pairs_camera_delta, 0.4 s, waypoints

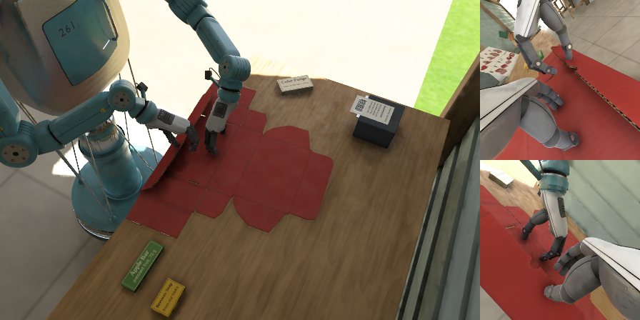R -157 -45 1074, 15 60 78, 96 10 -26, 32, tips 15 22 125, 21 69 125, 4 69 125. L -67 -61 1139, 1 59 81, 38 -75 54, 60, tips 15 -10 125, 21 -85 126, 4 -84 125. Base. Camera 1689, 0 -58 -81

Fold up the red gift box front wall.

R: position x=+19 y=+25 z=+20 rotation rx=+0.7 ry=-2.3 rz=+2.3 grip=-6 thumb thumb_x=-1 thumb_y=+8 thumb_z=-2 index index_x=+0 index_y=+0 index_z=+0 middle middle_x=+0 middle_y=+1 middle_z=+0 | L: position x=-1 y=+3 z=+8 rotation rx=+0.2 ry=-0.2 rz=+0.3 grip=-1 thumb thumb_x=-1 thumb_y=-2 thumb_z=+0 index index_x=+0 index_y=+1 index_z=+0 middle middle_x=+0 middle_y=-2 middle_z=+1 | base forward=+0 left=+0 turn_left=+0.0
